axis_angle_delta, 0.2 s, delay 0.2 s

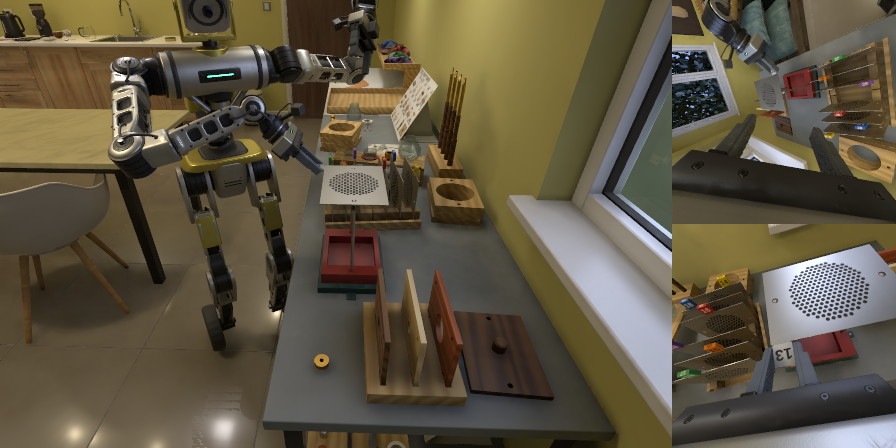R 445 137 255, 36 62 -70, 86 -50 0, 26. L 275 360 463, 58 -45 -68, -29 67 -68, 75. Base. Camera 1241 -235 653, -74 40 -55, 47 88 0

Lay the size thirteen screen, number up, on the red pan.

right position: 0.0 0.0 -0.6; rotation: 0.41 -0.91 0.07 0.2; gripper: 1.6
left position: 0.0 0.0 0.0
base: 0.0 0.0 0.0
